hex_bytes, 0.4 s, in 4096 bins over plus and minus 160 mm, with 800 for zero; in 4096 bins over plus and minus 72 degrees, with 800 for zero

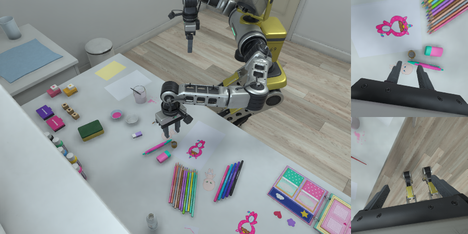R 59 642 1034, 0 100 0, -3 0 100, 110. L -23 765 583, 1 100 -5, -83 -2 -56, 40. Camera 837, -1 76 65, 100 1 0

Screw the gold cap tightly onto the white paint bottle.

8008008008008008000008D882283D8267BD7BBA2A
